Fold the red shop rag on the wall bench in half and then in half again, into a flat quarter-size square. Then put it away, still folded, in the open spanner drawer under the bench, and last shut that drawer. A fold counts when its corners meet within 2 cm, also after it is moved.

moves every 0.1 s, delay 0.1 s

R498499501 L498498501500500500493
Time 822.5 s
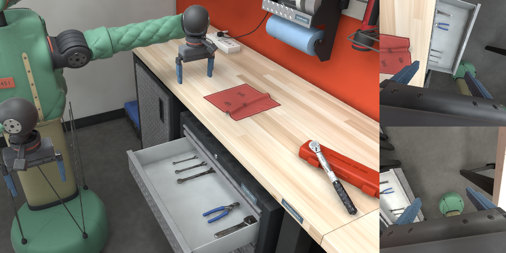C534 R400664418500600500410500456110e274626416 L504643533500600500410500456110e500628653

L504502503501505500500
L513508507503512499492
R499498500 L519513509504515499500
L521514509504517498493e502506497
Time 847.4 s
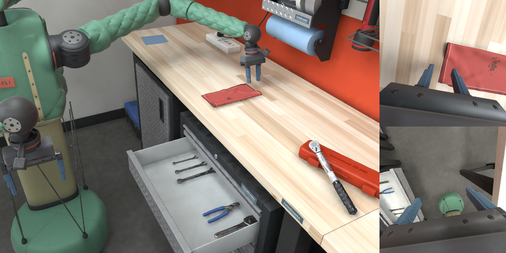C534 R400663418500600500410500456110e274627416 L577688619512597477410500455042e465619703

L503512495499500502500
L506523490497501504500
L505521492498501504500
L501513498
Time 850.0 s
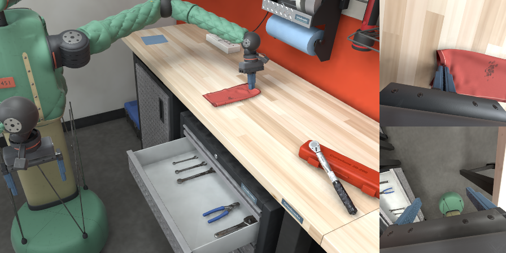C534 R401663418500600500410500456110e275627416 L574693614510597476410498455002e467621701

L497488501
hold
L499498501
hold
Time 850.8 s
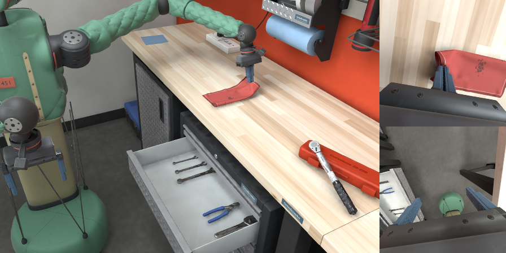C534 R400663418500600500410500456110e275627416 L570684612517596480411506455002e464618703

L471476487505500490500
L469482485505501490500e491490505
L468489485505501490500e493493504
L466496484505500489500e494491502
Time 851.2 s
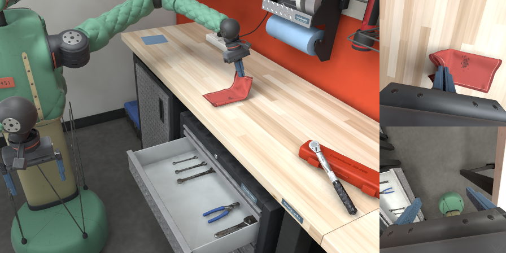C534 R400663418500600500410500456110e275627416 L558674606532594487413523457002e457611708

L465502483505500490500e497492500
L466508483505500490500e501495498
L468514485505500490500
L470519487505500490500
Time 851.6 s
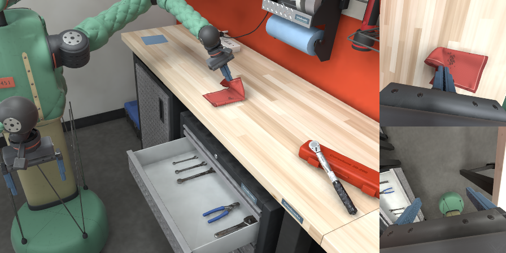C534 R400663418500600500410500456110e275627416 L544677599546588494418540459002e453608709

L472523487505500490500
L475525488505500490500
L479522490504500491500
L488511495
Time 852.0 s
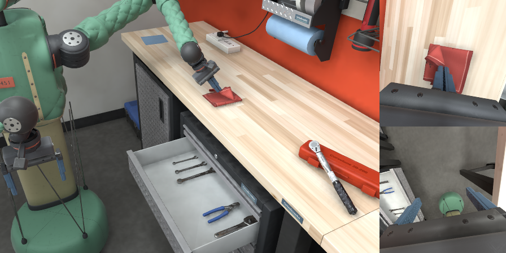C534 R400663418500600500410500456110e275627416 L532688593559580500425555463002e456606707

hold
hold
hold
hold
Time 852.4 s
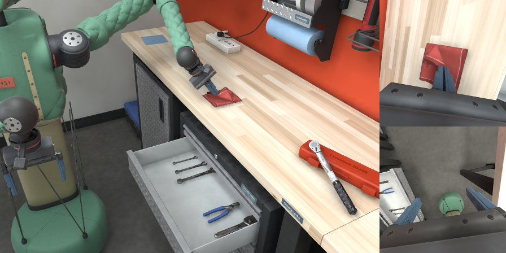C534 R400663418500600500410500456110e275627416 L531690593561579501426557463002e457606706

hold
hold
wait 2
L494499499503500495500e510506494
L490500496506500490500e516507489
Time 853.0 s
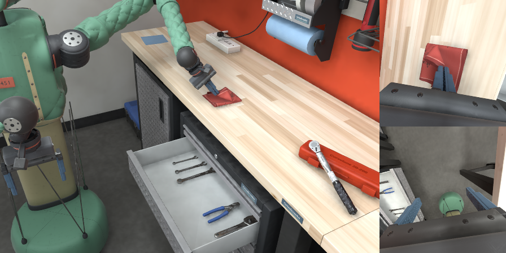C534 R400663418500600500410500456110e275627416 L531690593562579501427558464002e457606706

L488500495506500488500e517506488
L489499495505500489510
L490498496503500493508
L493497498501500498518
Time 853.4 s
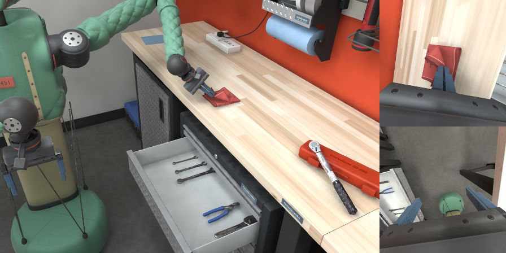C534 R400663418500600500410500456110e275627416 L526690590573568507437571469002e461607703

L494495499
L494495499
hold
hold
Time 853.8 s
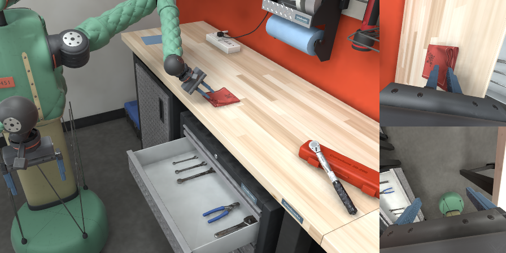C534 R400663418500600500410500456110e275627416 L524689589574567507437572469020e462608702

hold
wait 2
L497496500496500507500
L497493500492500515504
L497490500491500519500e491503508
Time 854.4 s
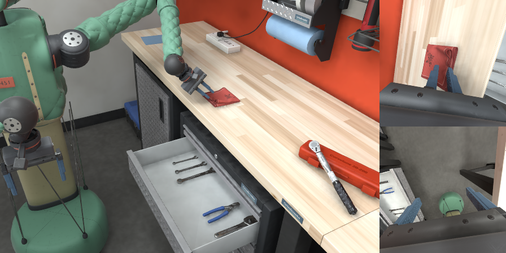C534 R400663418500600500410500456110e275627416 L524689589571571506434568468020e461607703

L496491499491500519513
L497491499490500519500
L498492499490500519508
L498493500490500519500e500509503
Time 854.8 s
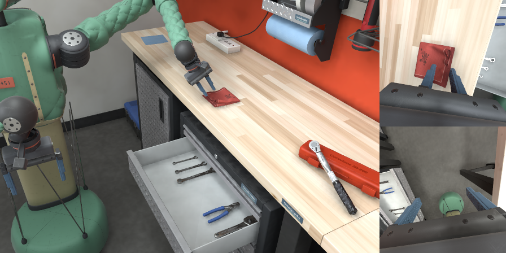C534 R400663418500600500410500456110e275627416 L523686589548588495419542460033e455607708

L498495500490500519509e502512503
L498500501490500519500e505513500
L499504501491500517500
L499502501494500511500
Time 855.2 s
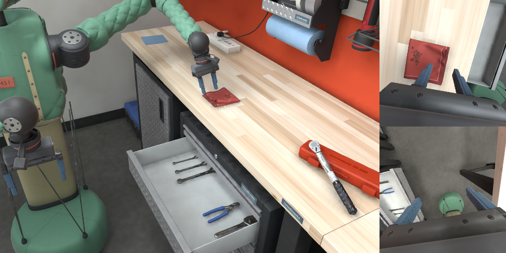C534 R400663418500600500410500456110e275627416 L523685589521596481411511456050e453611710

hold
hold
hold
hold
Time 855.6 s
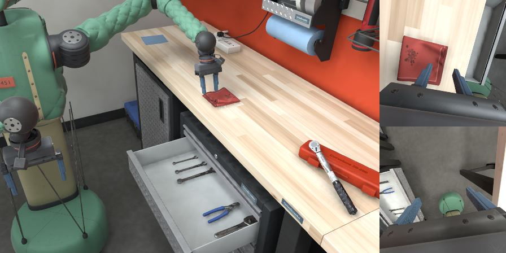C534 R400663418500600500410500456110e275627416 L523686589511596476410499456050e454613711

L498508501501500498500
L498518502502500496500
L498521502502500496500
L498518502502500496500
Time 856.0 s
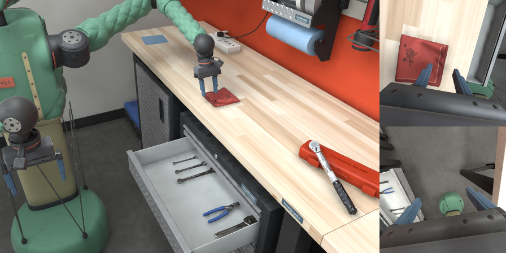C534 R400663418500600500410500456110e275627416 L523690589514597478410503456050e454612710

L498515502
L498510501
L498504501
L499502501500500500493
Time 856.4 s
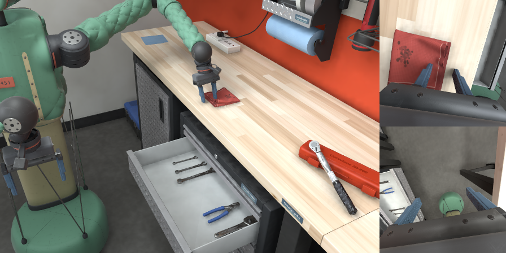C534 R400663418500600500410500456110e275627416 L523697589517596479411507456050e455611709

L500502501
L501502502501500499486
L504502503501500499500
L504502503501500499492
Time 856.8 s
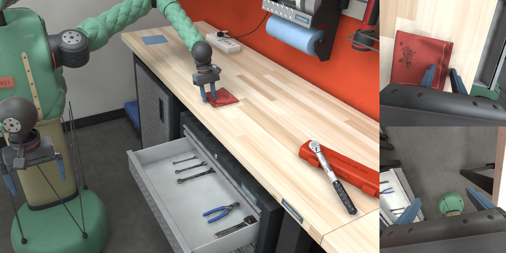C534 R400663418500600500410500456110e275627416 L523697590517596479411506456037e455611709

L505502504
L504502503500500500490e506506497
L505502503500500500490
L503502503500500500494
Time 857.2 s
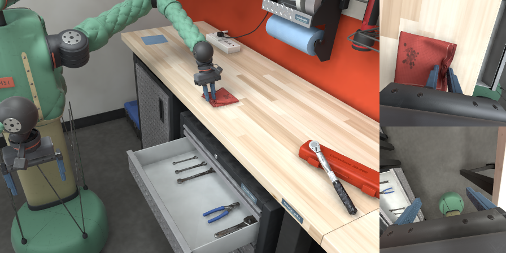C534 R400663418500600500410500456110e275627416 L525697591517596480411507456019e455612709

L503502503
L503502503500500500490
L503502502
L503502502500500500495
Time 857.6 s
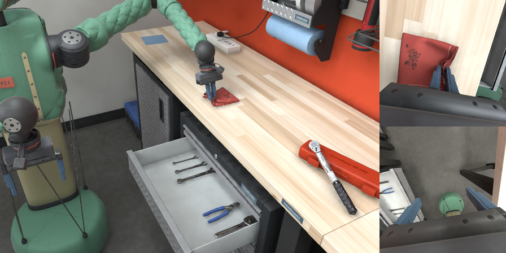C534 R400663418500600500410500456110e275627416 L526697592518596479411507456010e455612709

L503502503500500500495
L503502503
hold
hold
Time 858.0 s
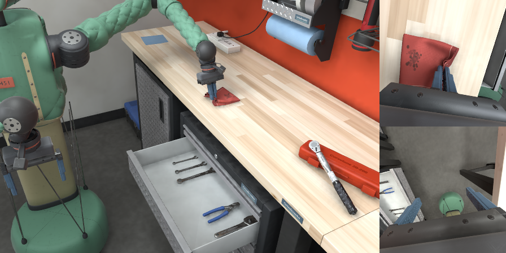C534 R400663418500600500410500456110e275627416 L528697592517596479411507456005e455612709

L499502501500500500490
hold
hold
L497491500500500502500
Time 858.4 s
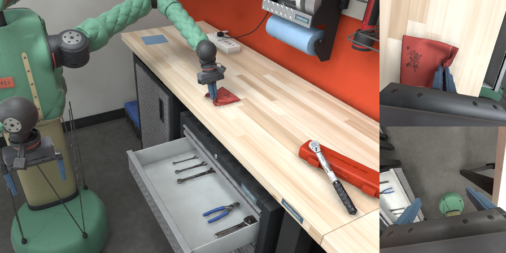C534 R400663418500600500410500456110e275627416 L528696592518596479411507456004e455612709

L495479499499500504500
L494472498498500504500
L493472497497500504500e502505500
L494482499
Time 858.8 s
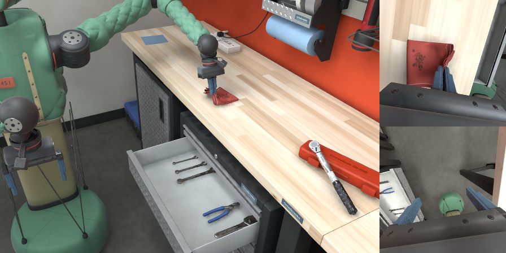C534 R400663418500600500410500456110e275627416 L527689592513597478410502456004e454612710

L497492500
hold
hold
hold
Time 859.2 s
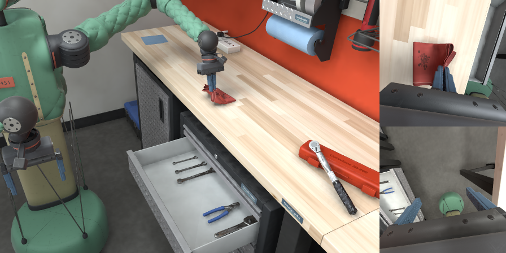C534 R400663418500600500410500456110e275627416 L526686591511597477410500456004e453613711

hold
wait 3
R499497501 L499497501
R499494501e506496500 L499494501e506497495
R498490500e505492500 L499489500e507493496
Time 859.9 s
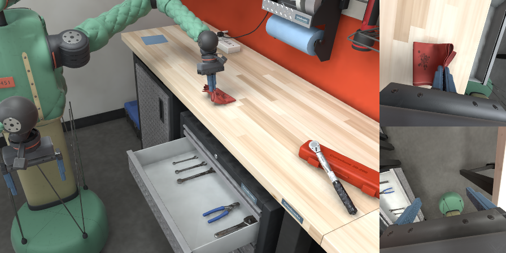C534 R400663418500600500410500456110e275627416 L526686591511597477410500456004e453613711

R498485500e505488500 L498485500e507488496
R498481501e506484500 L498481501e507484496
R498478501e506480500 L498477501e506480495
R499474501e506478501 L499473501e506479495
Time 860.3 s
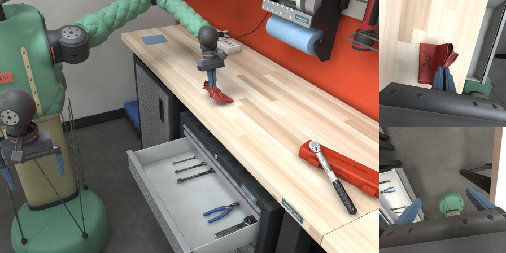C534 R400657418500600500410500456110e275621416 L526680591511597477410500456004e453607711

R499472500e507479501 L499471500e506481496
R499474500e507480500 L499474500e506481496
R498479501e506481500 L498479501e507481495
R498478501e506480500 L498477501e506480496
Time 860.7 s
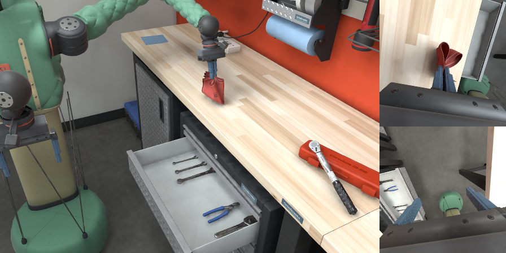C534 R400646418500600500410500456110e275611416 L526669591511597477410500456004e453597711

R498476500e506479500 L498476500e507479495
R498476500e506479500 L498476500e507479495
R498477501e506479500 L498476501e507480495
R499477501e507480500 L499476501e507480495
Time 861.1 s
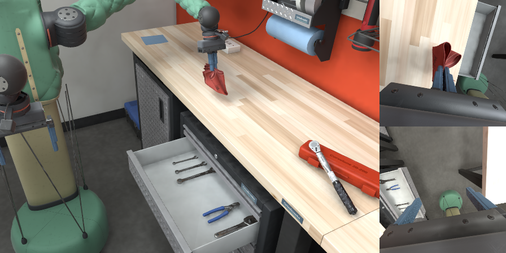C534 R400637418500600500410500456110e275601416 L526659591511597477410500456004e453588711

R499476501e507479500 L499476501e507479495
R498475501e506478500 L499476500e507478495
R498476500e506479500 L498475500e507479495
R498477500e506480500 L498476501e507480495
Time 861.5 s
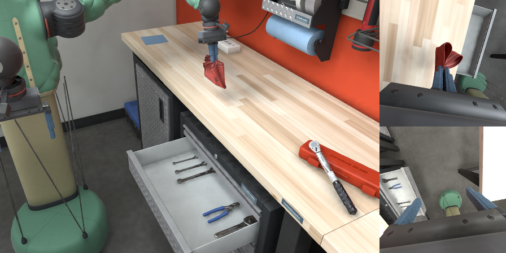C534 R400627418500600500410500456110e275591416 L526650591511597477410500456004e453578711

R498476501e507479500 L498475501e507480496
R498475501e507478500 L498476501e507479495
R498476501e507479500 L498476501e507479495
R498477501e507479500 L499476501e507479495
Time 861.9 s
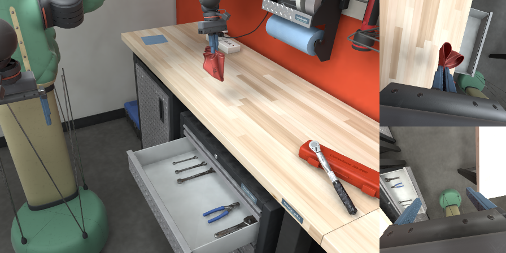C534 R400617418500600500410500456110e275581416 L526640591511597477410500456004e453568711

R499477500e507479500 L499476500e507479495
R499477500e507480500 L498477500e507480495
R498477501e507481500 L498477501e507481495
R498478501e506481500 L498477501e507481495
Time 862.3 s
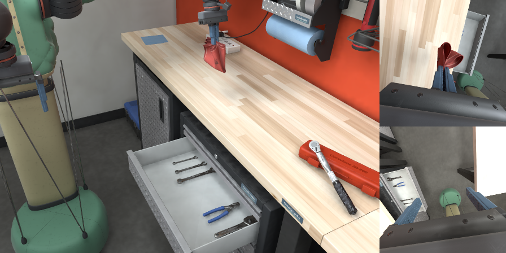C534 R400607418500600500410500456110e275572416 L526630591511597477410500456004e453558711

R498480501e506481500 L498479501e508482495
R498484501e506483500 L498483501e509482494
R498488500e506489500 L498488500e508488495
R498493500e507496500 L498493500e508495494
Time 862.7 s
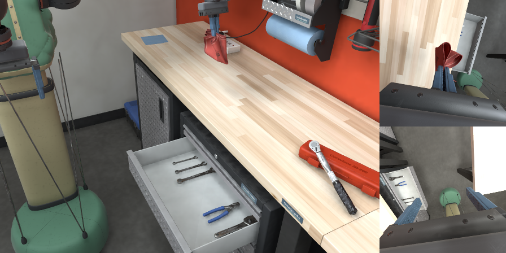C534 R400599418500600500410500456110e274563416 L526622591511597477410500456004e453549711

hold
hold
hold
hold
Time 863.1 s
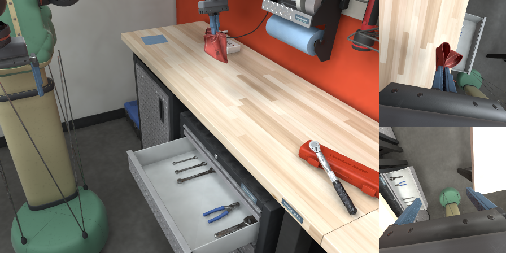C534 R400598418500600500410500456110e275562416 L526621591511597477410500456004e453548711

hold
L496499499
L484508488
L471517475
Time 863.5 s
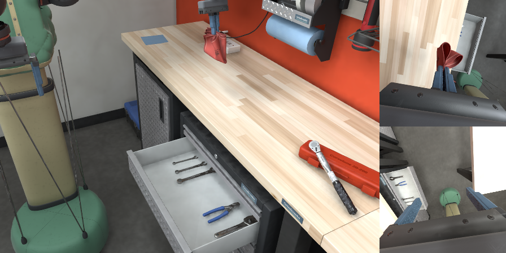C534 R400598418500600500410500456110e274562416 L526621591511597477410500456004e453548711

L468525469
L471530467e529510479
L474534468501500498500e532513476
L476536469502500495500e535513471
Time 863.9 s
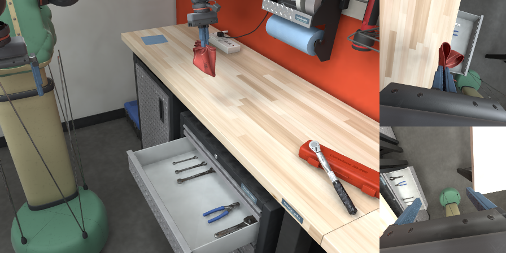C534 R400598418500600500410500456110e275562416 L514632579512597477410500456004e460548706

L479536471503500494500e537515468
L481537471503500494500e539519465
L483539470502500494500e539523463
L485540471502501495500
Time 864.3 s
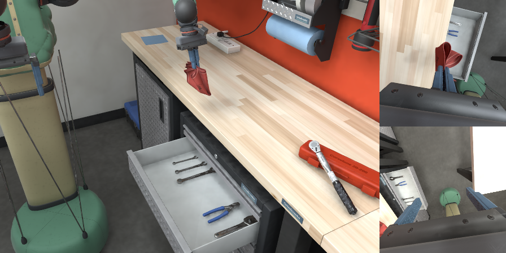C534 R400598418500600500410500456110e275561416 L505649565519596481411509455004e473554694

L488540472503501495500
L490541474503500494500
L492543475503499494500
L494545475503500494500
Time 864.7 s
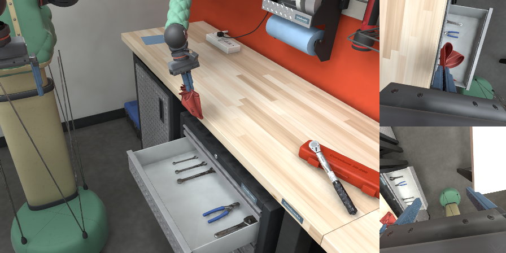C534 R400598418500600500410500456110e274562416 L500668553527595485412518457004e488564678

L496546476503500494500
L499546478502500494500
L502545481503500494500
L504546482503500494500
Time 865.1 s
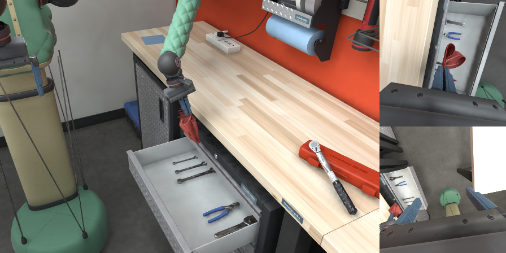C534 R400598418500600500410500456110e274561416 L499689542535593489414527457004e498579660

L507546484502500494500
L510547486502500494500e510533459
L513547489503500494500e507534461
L515546490503500494500e505533464
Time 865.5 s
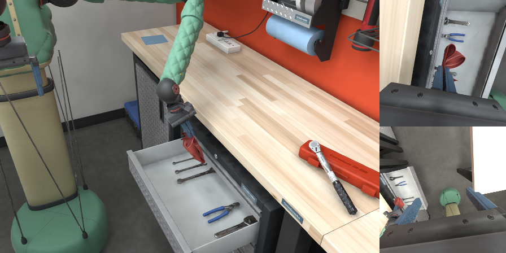C534 R400598418500600500410500456110e274561416 L503710535542590492416536458004e503593644

L516547495503500494500
L519545498502500494500
L521545503502500496500
L519542505
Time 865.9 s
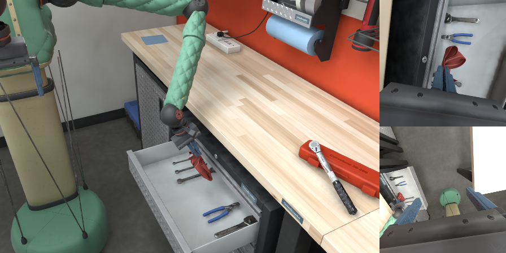C534 R400598418500600500410500456110e274561416 L511731532550586496420545460004e504606632

L512526504500500499500
L503506502500500499500
hold
L498497501
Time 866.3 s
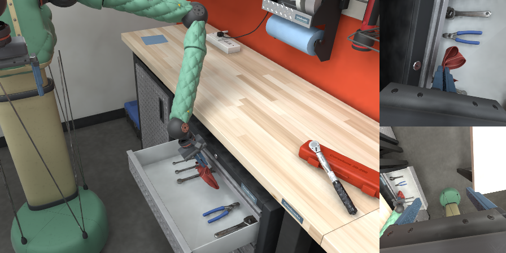C534 R400598418500600500410500456110e274561416 L517744533552585497421547460004e503612628

hold
hold
R499499501
hold
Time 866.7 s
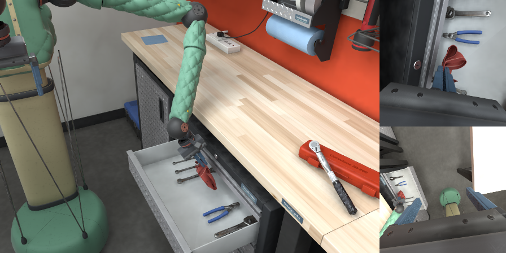C534 R400598418500600500410500456110e274561416 L516743533552585497421547460004e503612628

hold
hold
hold
hold
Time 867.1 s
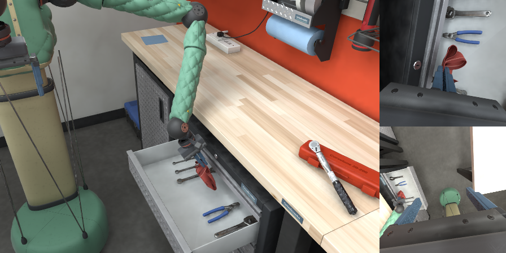C534 R400598418500600500410500456110e274561416 L517744533552586497421547460004e503612628

L504517503
L507536505e497521481
L501537502500500499500
L491526496
